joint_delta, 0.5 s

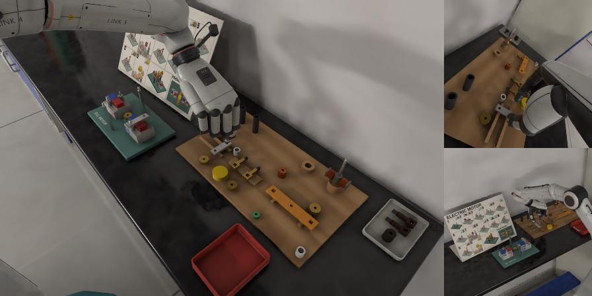R joints 9 40 74 -67 94 86, 669 -248 80, -1 -4 -100, -36 -93 4, 16, tips 21 40 177, 22 93 178, 9 62 106, -14 57 94, -31 56 84. Torso joints 530. Base. Camera 185 -518 606, 60 33 -73, 47 -88 -1

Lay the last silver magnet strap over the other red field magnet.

R502522519509458549490t500510498i500491498m500500496r500500497l501500498 B500500500
